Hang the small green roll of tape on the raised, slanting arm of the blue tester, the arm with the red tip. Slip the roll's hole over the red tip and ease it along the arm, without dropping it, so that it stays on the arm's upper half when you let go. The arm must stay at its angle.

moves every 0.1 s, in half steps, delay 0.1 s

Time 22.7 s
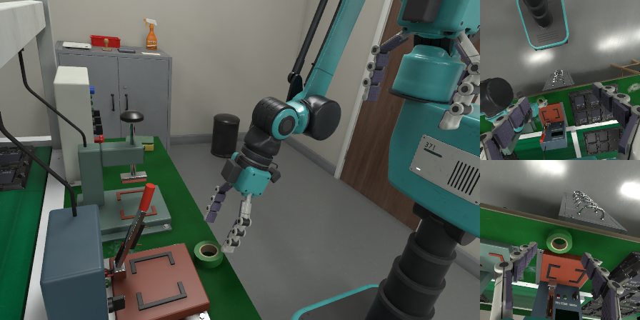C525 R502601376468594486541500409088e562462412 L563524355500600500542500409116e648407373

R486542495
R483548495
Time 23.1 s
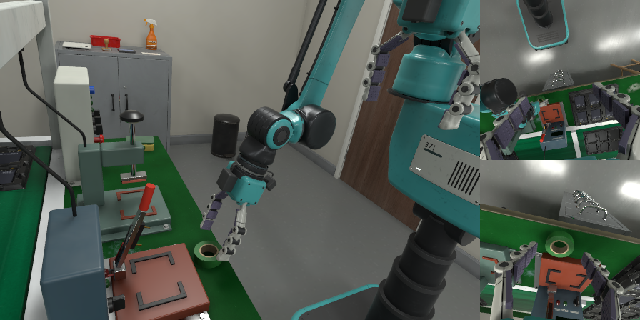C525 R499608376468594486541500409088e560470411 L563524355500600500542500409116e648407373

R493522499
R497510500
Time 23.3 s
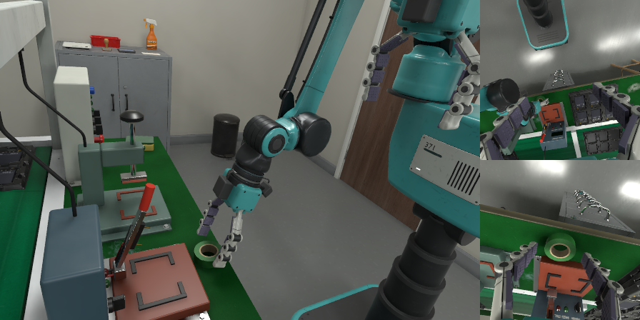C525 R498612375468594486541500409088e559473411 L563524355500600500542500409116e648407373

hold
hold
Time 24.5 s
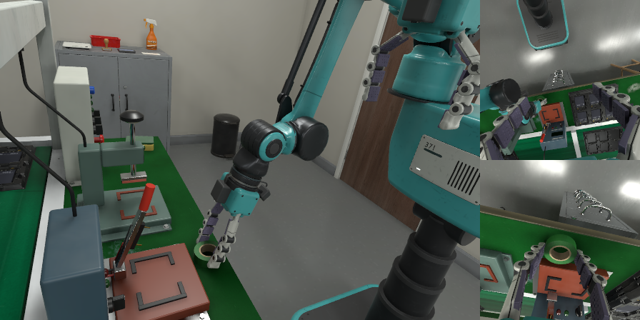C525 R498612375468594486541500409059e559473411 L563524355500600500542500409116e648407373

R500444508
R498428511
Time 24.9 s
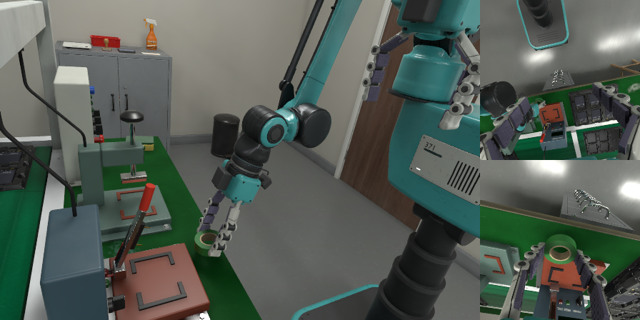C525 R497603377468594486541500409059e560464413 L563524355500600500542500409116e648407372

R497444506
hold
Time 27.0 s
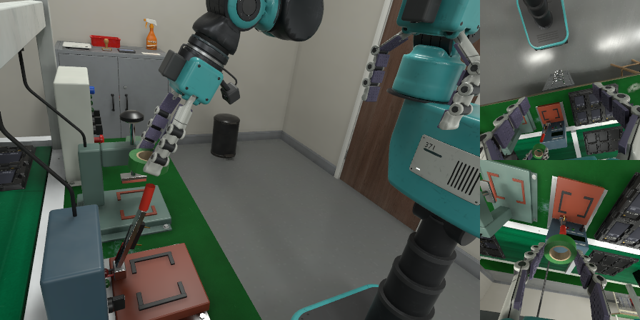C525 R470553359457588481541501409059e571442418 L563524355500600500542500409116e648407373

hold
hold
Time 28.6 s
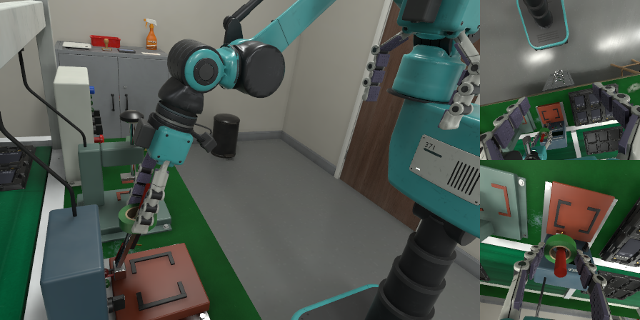C525 R466581357471595487541500409059e560467413 L563524355500600500542500409116e648407373

R499510499
hold
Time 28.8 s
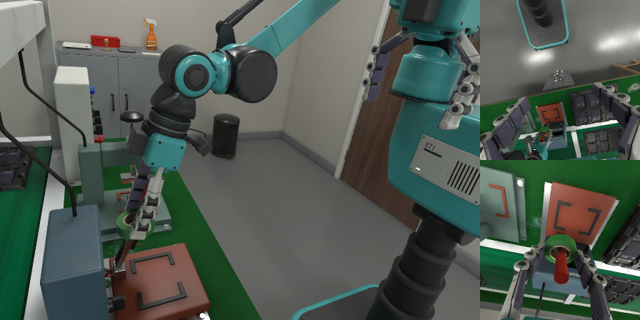C525 R466583357473596488541501409059e559470412 L563524355500600500542500409116e648407373

hold
hold
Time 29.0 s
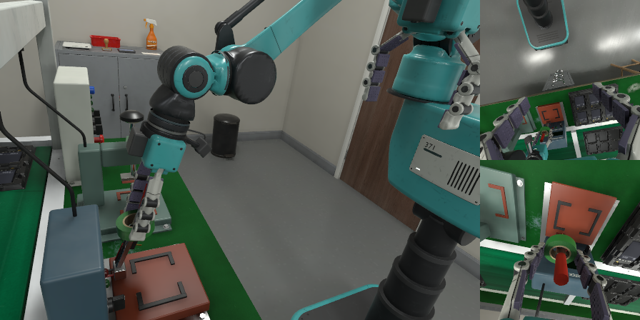C525 R466583357473596488541501409059e559470412 L563524355500600500542500409116e648407373

hold
R501496501500500500537
hold
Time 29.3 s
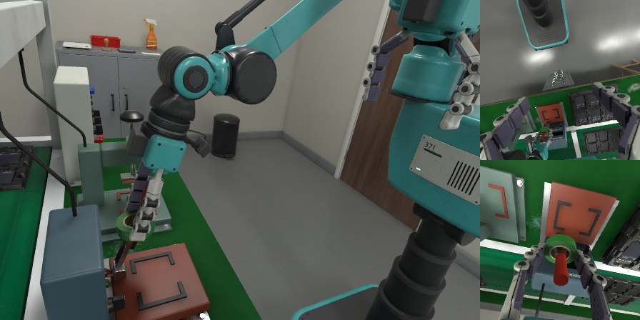C525 R466583357473596488541501409059e559470412 L563524355500600500542500409116e648407373

hold
hold
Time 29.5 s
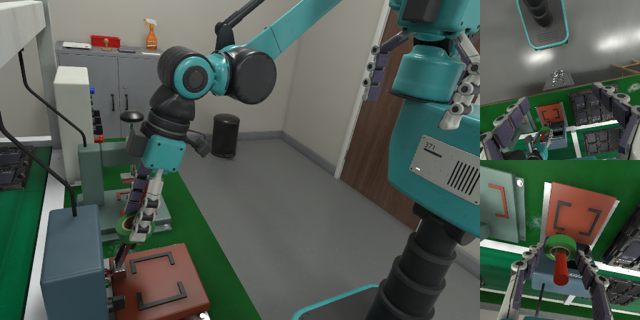C525 R466583357473596488541501409084e559470412 L563524355500600500542500409116e648407373

hold
hold
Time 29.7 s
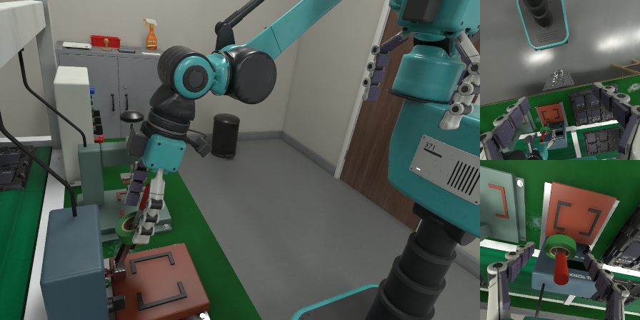C525 R466583357473596488541501409096e559470412 L563524355500600500542500409116e648407373

R506486503
R514466505
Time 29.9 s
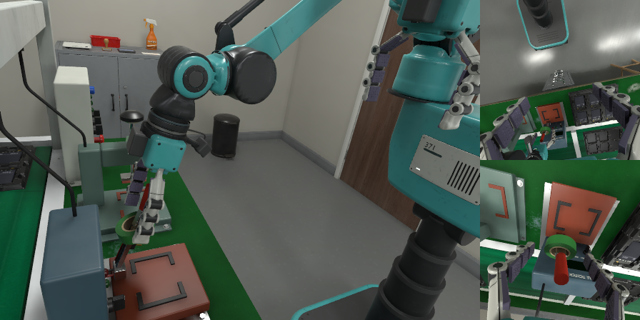C525 R466583357473596488541501409096e559470412 L563524355500600500542500409116e648407373

R529440513
R544414520
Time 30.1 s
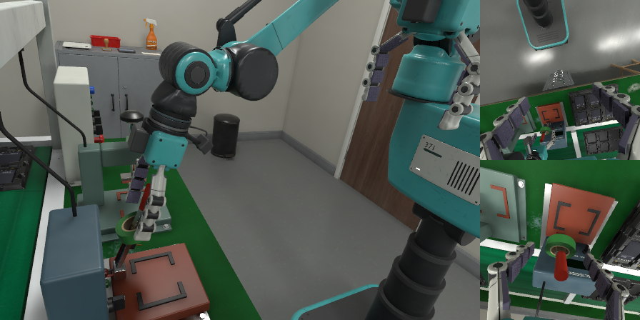C525 R467579358473596488541501409096e560465413 L563524355500600500542500409116e648407373

R562400528
R576396536
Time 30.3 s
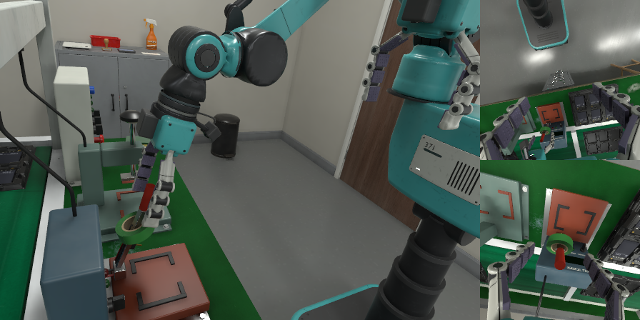C525 R471572360473595488541501409096e563457414 L563524355500600500542500409116e648407373

R582406539
R578420537
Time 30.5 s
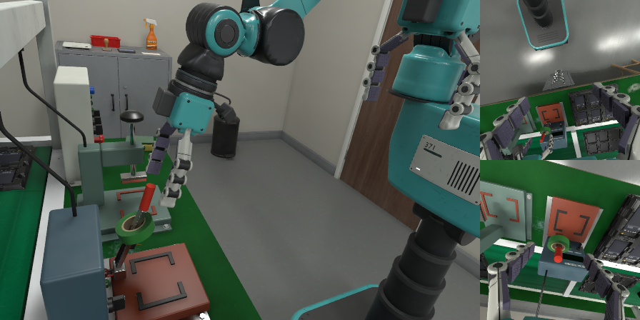C525 R478564363473595488541501409096e568447417 L563524355500600500542500409116e648407373

R559442528
R536466517
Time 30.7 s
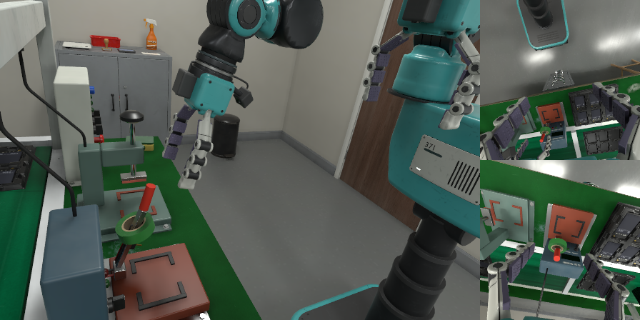C525 R484558365473595488541501409096e572440419 L563524355500600500542500409116e648407373

hold
hold
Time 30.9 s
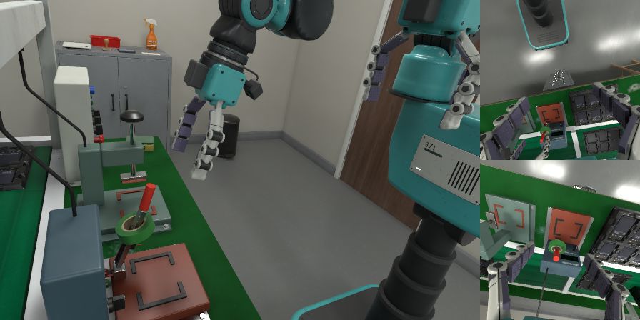C525 R485557366473595488541501409096e573438420 L563524355500600500542500409116e648407372

hold
hold
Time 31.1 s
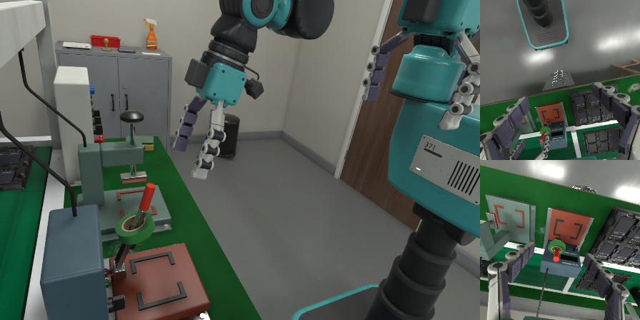C525 R485557366473596488541501409096e573438420 L563524355500600500542500409116e648407372

hold
hold
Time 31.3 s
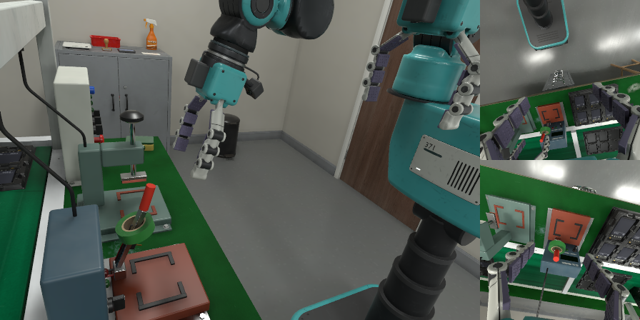C525 R486557366473596488541501409096e573438420 L563524355500600500542500409116e648407373

hold
hold
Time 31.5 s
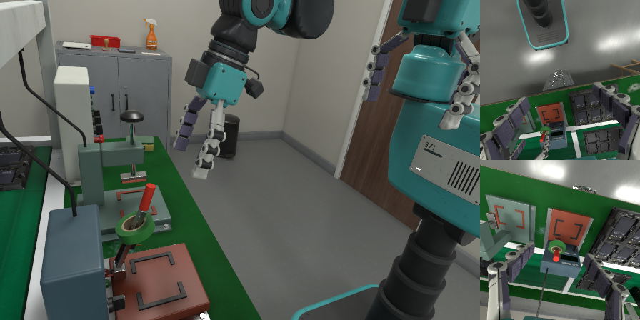C525 R486557366473596488541501409096e573438420 L563524355500600500542500409116e648407373

hold
hold
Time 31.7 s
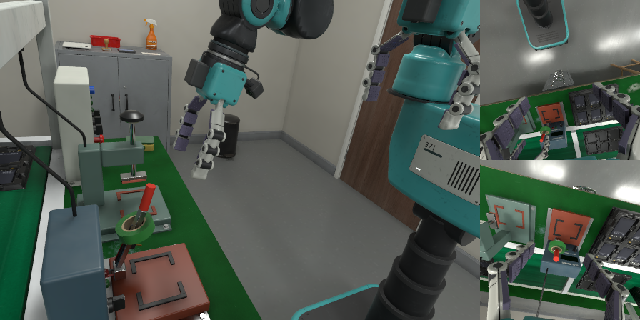C525 R485557366473596488541501409096e573438420 L563524355500600500542500409116e648407372

hold
hold
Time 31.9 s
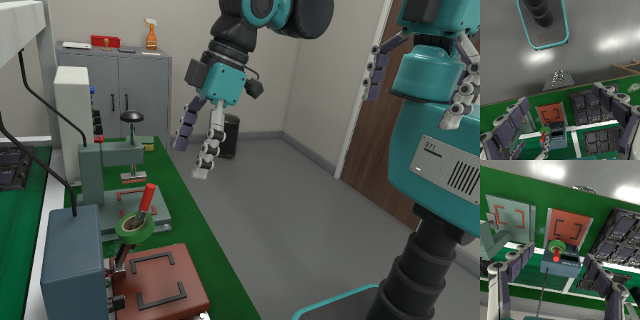C525 R485557366473596488541501409096e573438420 L563524355500600500542500409116e648407372

hold
hold
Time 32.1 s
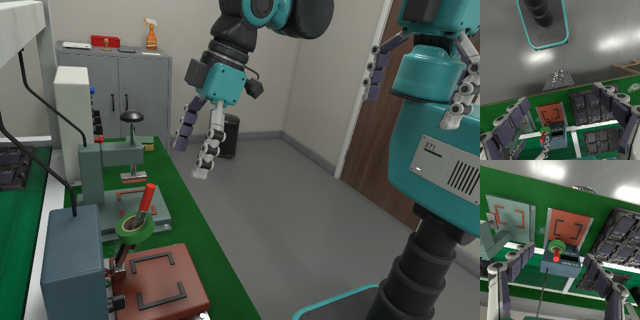C525 R485557366473596488541501409096e573438420 L563524355500600500542500409116e648407373

done
